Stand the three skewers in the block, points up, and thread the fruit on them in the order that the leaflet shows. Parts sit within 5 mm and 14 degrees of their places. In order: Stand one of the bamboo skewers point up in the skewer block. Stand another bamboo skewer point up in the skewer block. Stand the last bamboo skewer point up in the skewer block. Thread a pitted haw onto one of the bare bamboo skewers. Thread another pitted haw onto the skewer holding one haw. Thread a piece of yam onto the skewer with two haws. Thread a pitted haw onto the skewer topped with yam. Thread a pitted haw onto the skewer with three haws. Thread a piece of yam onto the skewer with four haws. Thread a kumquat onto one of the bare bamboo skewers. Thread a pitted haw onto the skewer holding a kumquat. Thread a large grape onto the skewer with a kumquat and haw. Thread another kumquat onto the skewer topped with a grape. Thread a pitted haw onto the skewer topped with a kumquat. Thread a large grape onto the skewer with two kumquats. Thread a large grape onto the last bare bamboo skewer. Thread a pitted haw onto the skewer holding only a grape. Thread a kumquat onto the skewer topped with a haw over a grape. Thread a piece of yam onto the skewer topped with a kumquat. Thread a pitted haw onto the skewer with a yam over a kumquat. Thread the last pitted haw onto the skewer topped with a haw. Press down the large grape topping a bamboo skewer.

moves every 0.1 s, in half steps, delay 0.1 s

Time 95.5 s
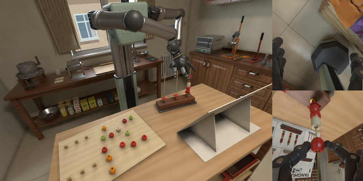C530 R582600447546584471553500585023t500478645i523586640m500520647r477587641e494507426 L595638552510599487454493411126t500576645i523426647m500426647r477426647e605502601

R496522501t500499500m500501500
R497508502
Rt500499500m500501500
Rt500499500m500501500
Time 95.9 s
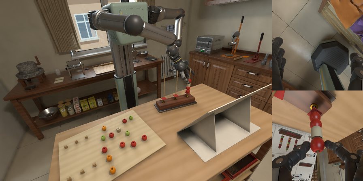C530 R582603447546584471553500585026t500477645i523586640m500521647r477587641e494509426 L594638552510599487454493411126t500576645i523426647m500426647r477426647e605502601

Rt500497500m500503500
Rt500493500i500505497m500507500r500505497
R496498501t500491499i500510494m500507500r500510493
R489494508t500495499i500511493r500511492
